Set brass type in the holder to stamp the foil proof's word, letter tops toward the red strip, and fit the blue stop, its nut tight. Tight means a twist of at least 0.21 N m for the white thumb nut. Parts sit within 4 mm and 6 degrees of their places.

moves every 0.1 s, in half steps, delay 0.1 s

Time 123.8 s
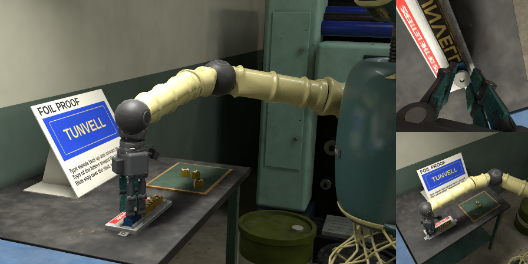C513 R459624564500600500552500414027e514553670

hold
hold
R500500502500544500500
R500500502500586500500
R500500502500600498500
R500500502500600498500
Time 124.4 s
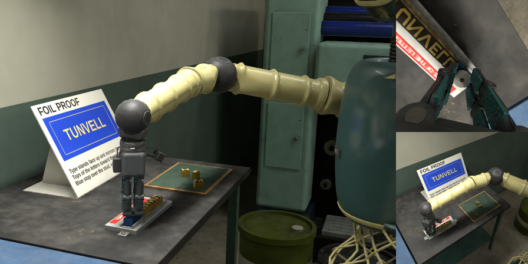C513 R459624564499600500513500401027e514551670

R500500502500602498500e506480494
R500500502500600500500
R500500502500600500500e506480494
R500500502500602500500
R500500502500602498500e506482490
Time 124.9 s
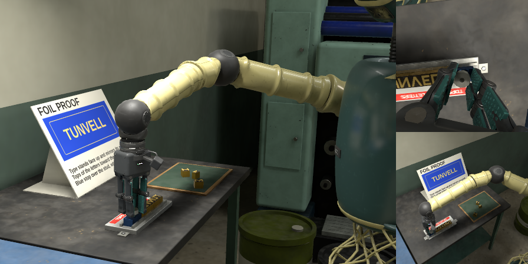C513 R459624564500600500426500432027e516545668

R500500500500604498500
R500500500500606500500e507480488
R500500500502606500500
R500500500500604498500e509478486
R500500500500604498500
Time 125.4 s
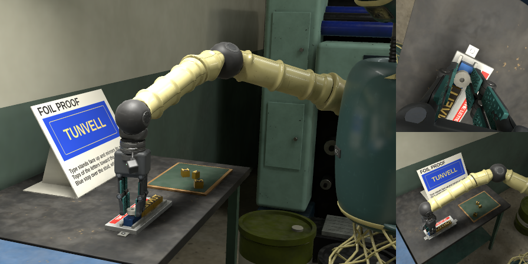C513 R459624564499600500403500526027e519539665

R500500500500606498500e511478483
R500500500500606498500
R500500500500604498500e513478481
R500500500500604498500
R500500500500604500500e515476479
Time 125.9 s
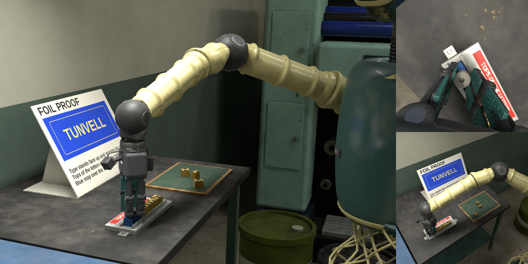C513 R459624564500600500471500596027e522532661

R500500500500606500500
R500500500500608498500e519476477
R500500500500610500500
R500500500500610500500e521476473
R500500500500610500500
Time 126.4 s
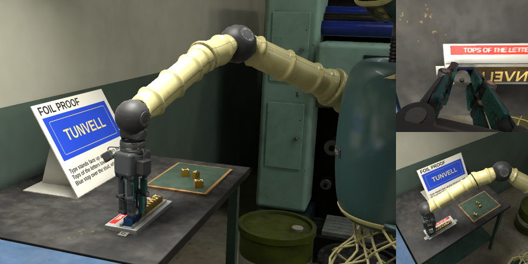C513 R459624564500600500567500574027e527525654

R500500500500610500500
R500500500500592500500e513488481
R500500500502568500514
R500500502500540498510
R500500502500516500500
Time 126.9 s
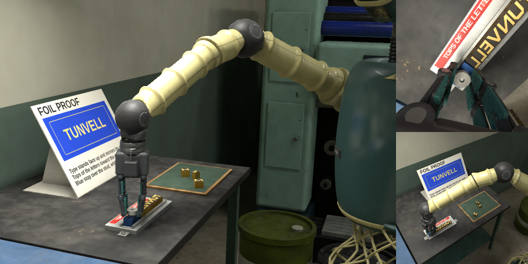C513 R459624564500600500600500499033e532521648

hold
hold
hold
R500500498500452500500e485512517
R500500500500406500500
R498500502500394500500e476524533
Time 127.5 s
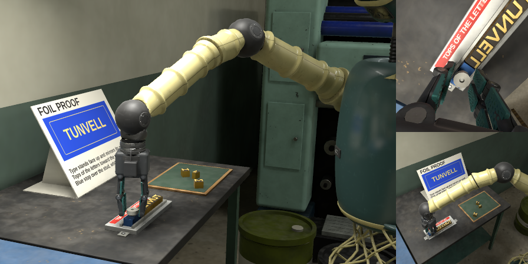C513 R459624564500600500599500510037e531521649

R502498500500392500500
R502498500500392502500e475526529
R500500500500392502500
R498502502500394500500
R500500500500392500500e481528521
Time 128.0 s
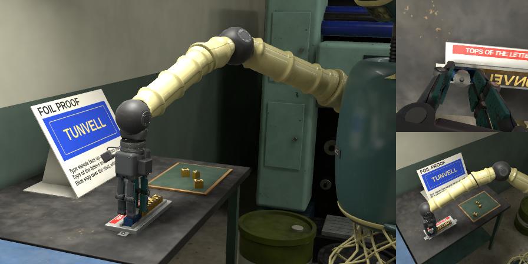C513 R459624564499600500542500591037e525528657

R502500498500392500500
R500500500500394502500e483528521
R500500500500394502500
R500500500502396500500e489526515
R500500502502396500500
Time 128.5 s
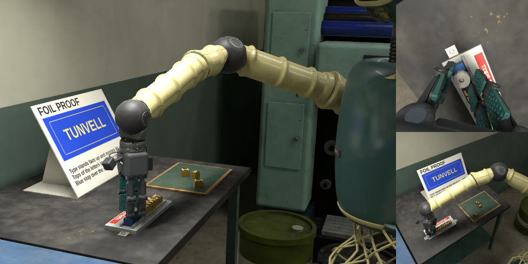C513 R459624564500600500444500583037e521535663

R500500500500398500500e489526517
R502500500500398502500
R500500500500398502500e491522512
R500500500500398500500
R500500500500398500500e490524510
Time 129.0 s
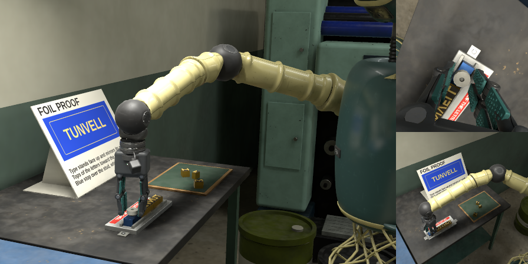C513 R459624564499600500400499498037e518541666

R500498500500398500500
R502500500500398500500e492524508
R502500498500398502500
R500502500500396502500e494518508
R500500500500396500500
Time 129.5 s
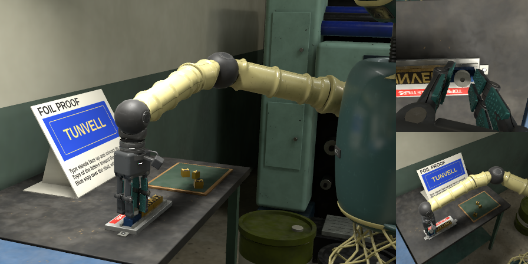C513 R459624564500600500447500415037e515547669

R500500500500400500500e496516506
R500500500500406502500
R500500502500422500500e496516506
R500498500500442500500
R500500500500460500500
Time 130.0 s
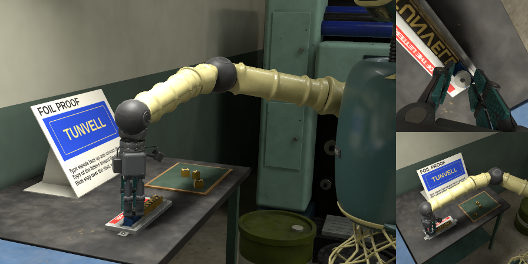C513 R459624564500600500534500406037e514552670

R502500500500476500500
hold
hold
R500498500500500500481
hold
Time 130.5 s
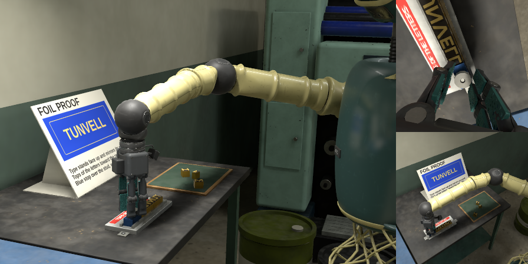C513 R459624564500600500553500415037e514552670

hold
R498500502
hold
hold
R500500502500544500490
R500500502500586500500
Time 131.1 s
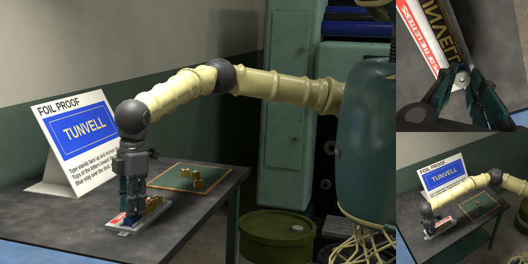C513 R459624564500600500553500415025e514552670

R500500502500600500500
R500500502502600500500e506480492
R500500502502602500500
R500500502500602498500e506480492
R500500502500602498500
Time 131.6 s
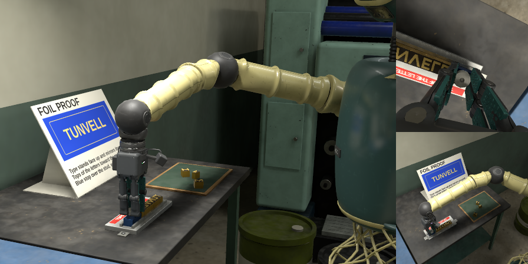C513 R459624564500600500467500406025e516546668

R500500502502604500500e508482490
R500500502502606500500
R500500502500606498500
R500500502500604498500e509478488
R500500500502604500500
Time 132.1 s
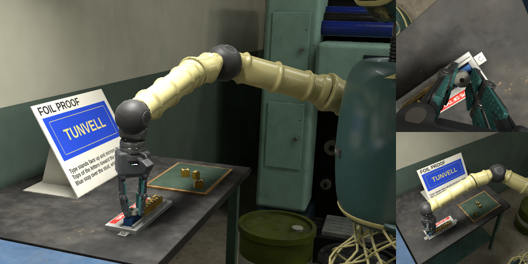C513 R459624564500600499403500477025e518540666

R500500500502606498500e511480483
R500500500502606498500
R500500502500606500500
R500500500500604500500e513476485
R500500500500604498500
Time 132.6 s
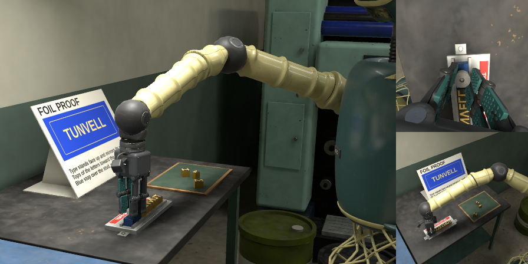C513 R459624564500600500429500571025e522533662

R500500500500606498500
R500500500500604500500e517476479
R500500500502604500500
R500500500500610500500e521474473
R500500500500610500500
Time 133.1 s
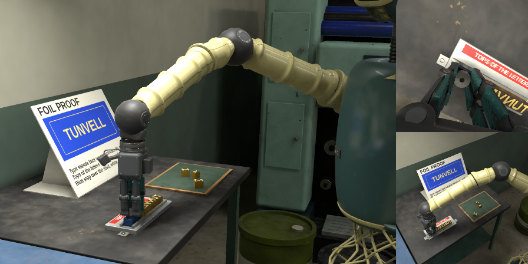C513 R459624564500600500522500598025e526527656

R500500500500610500500e523476469
R500500500502608500500
R500500500500610498500e522480467
R500500500500592500500e508492490
R500500500502566500515e494506506
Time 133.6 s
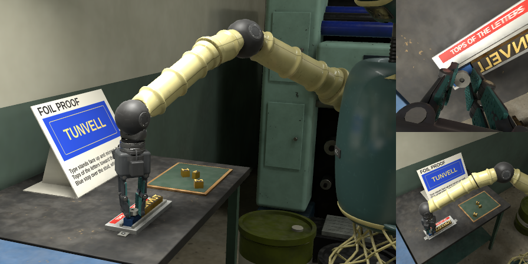C513 R459624564500600500596500528025e532520648

R500498500500538500512
R500498500500514500500
hold
hold
hold
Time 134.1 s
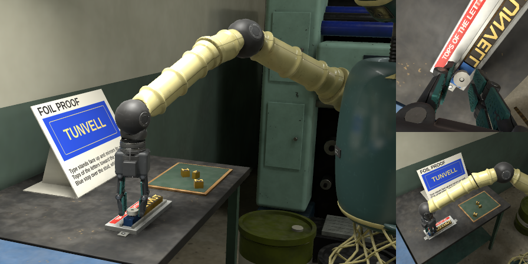C513 R459624564500600500600500496037e532521648

hold
hold
hold
R502500502
hold
hold
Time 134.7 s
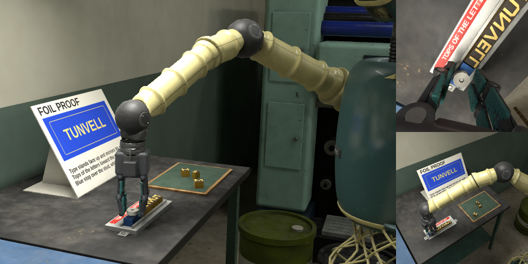C513 R459624564500600500600500496037e532520648

hold
R500500500500454500500
R500498500500406500500e475522531
R500498500500394500500
R500500500500392500500e477526531
R500500500500392500500
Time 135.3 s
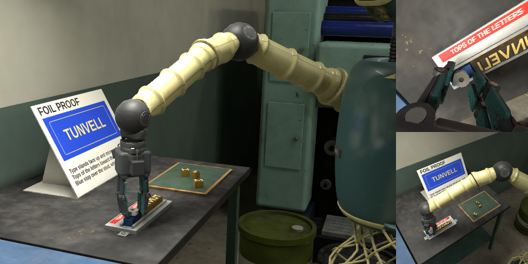C513 R459624565500600500587500550037e528524653

R500502500500394500500e479528527
R500500500500392500500
R502500500500392500500e483526523
R500498500500394502500
R500500500500396502500e485526521
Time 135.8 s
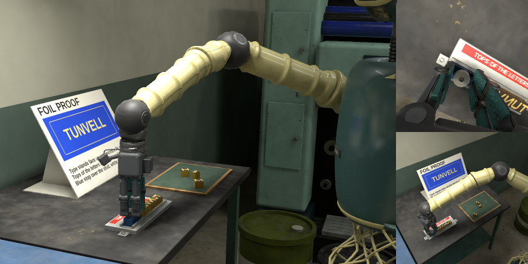C513 R459624564500600500501500600037e523531660

R500500498500398500500
R500502500500398500500e487528517
R500500500500398500500
R502500502500398500500e489524513
R500500500500396502500
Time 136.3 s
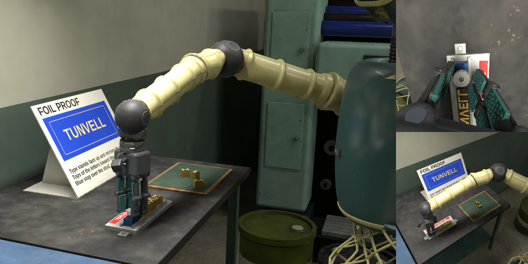C513 R459624564500600500417500555037e519538665

R500500500500396502500e491522514
R502500500500398500500
R500500500500398500500e490526508
R500500500500398502500
R500500500500398502500e492522508
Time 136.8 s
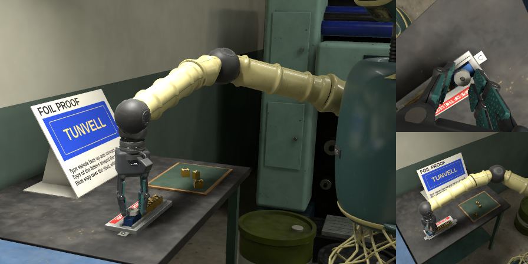C513 R459624564500600500408500460037e516544668

R500498500500398502500
R500500500500398500500e494520506
R500500500500398500500
R500500500500398502500e494518504
R500500500500404502500
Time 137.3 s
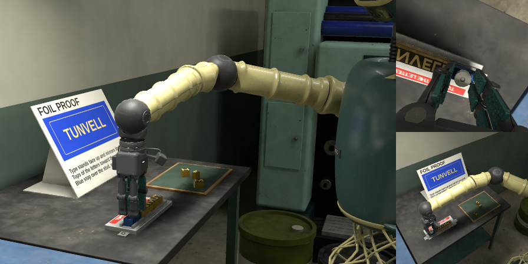C513 R459624564500600500484500401037e515550670

R502500500500420500500
R500500500500440500500e498510504
R500500500500460500500
R500500500500476500500
hold
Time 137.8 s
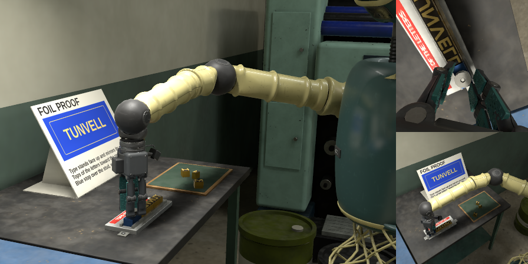C513 R459624564500600500549500413037e514553671

R502500498500498500500
R502500500500500500481
hold
hold
hold
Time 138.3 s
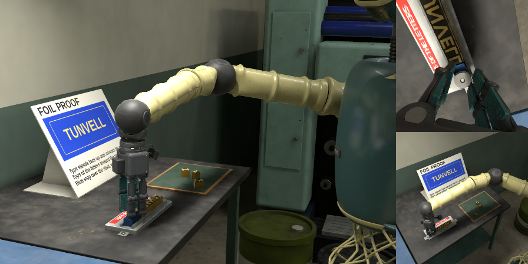C513 R459624564500600500554500416026e514553671

hold
hold
R500498502500542500500
R500498502500586500490
R500498502502600500500
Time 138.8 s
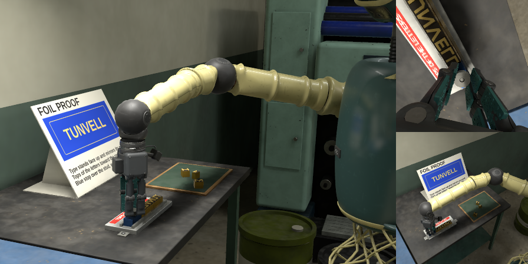C513 R459624564500600500534500406025e514552670

R500498502502602498500e508478492
R500498502500604498500
R500498502500604500500e506480494
R500498502502602500500
R500498502500602500500e506480492
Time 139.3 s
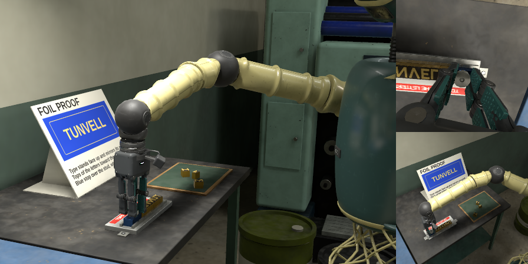C513 R459624564500600500441500419025e516546668

R500498502500602500500
R500498502500602498500e510476492
R500498502500604498500
R500498502502606498500e511476485
R500498502502608498500
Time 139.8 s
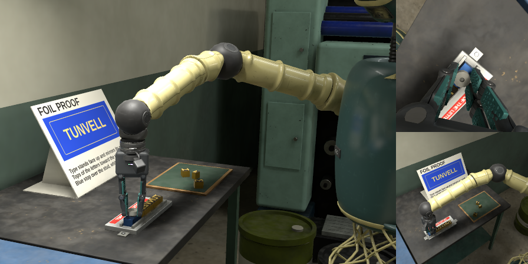C513 R459624564500600499400500504025e518539666

R500498502502608498500e513476483
R502498502500606500500
R502498502500600500500e511476483
R500498502502584498500
R500498502500566498500
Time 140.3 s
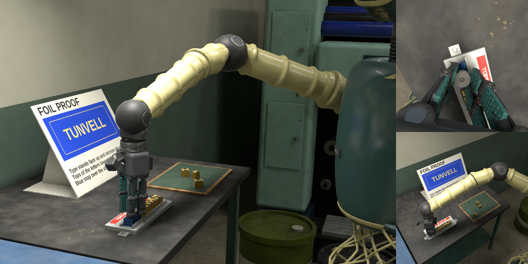C513 R459624564499600500447500585025e522533662

R502498502500560500500e508486490
R502498502500558500500
R502498502500558500500
R502498502500558498500
R502498502500558498500e508488490
